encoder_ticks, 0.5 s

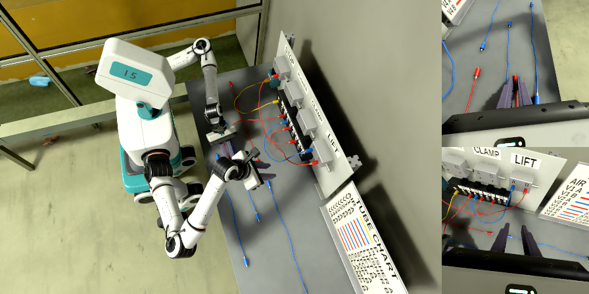R joints 149 78 -106 114 -82 86 28, 461 -360 1098, 66 10 -74, 15 -99 0, 33. L joints 105 9 -102 111 -101 37 32, 357 -190 867, 12 -66 -74, -98 -18 0, 13. Torso joints 229. Base. Camera 226 -708 2109, 8 44 -90, 97 -24 -3
3743,2939,841,3340,1119,3029,2371,33,3238,2153,885,3309,896,2473,2411,13,229,0,0,2048

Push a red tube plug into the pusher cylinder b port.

3743,2946,840,3367,1093,3040,2422,33,3293,2165,932,3325,892,2545,2551,0,229,0,0,2048
